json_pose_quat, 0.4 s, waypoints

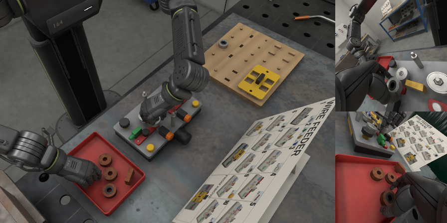R 527 -286 23, 0 0 -100, 77 63 0, 29, tips 13 11 105, 13 68 105, 5 36 62, -8 34 55, -18 33 50. L 551 -48 94, 0 0 -100, 55 84 0, 21, tips 12 -16 104, 12 -62 105, 5 -38 53, -8 -36 47, -18 -35 43. Base. Camera 905 -339 778, -41 40 -82, 70 71 0
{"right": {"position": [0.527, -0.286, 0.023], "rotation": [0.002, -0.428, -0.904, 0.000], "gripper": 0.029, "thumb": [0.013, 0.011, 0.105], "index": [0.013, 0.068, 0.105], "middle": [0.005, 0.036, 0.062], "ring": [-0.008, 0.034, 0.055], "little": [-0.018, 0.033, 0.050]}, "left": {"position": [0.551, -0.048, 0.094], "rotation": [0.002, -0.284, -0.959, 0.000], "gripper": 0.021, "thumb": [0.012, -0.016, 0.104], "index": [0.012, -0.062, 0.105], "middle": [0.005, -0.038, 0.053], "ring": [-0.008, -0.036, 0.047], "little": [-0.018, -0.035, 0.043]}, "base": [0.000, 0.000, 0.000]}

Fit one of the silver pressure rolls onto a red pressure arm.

{"right": {"thumb": [0.013, 0.010, 0.105], "index": [0.013, 0.069, 0.105]}, "left": {"position": [0.553, -0.050, 0.088], "rotation": [0.002, -0.285, -0.958, 0.001], "gripper": 0.006, "thumb": [0.013, -0.034, 0.100], "index": [0.015, -0.044, 0.101], "ring": [-0.009, -0.037, 0.047]}}
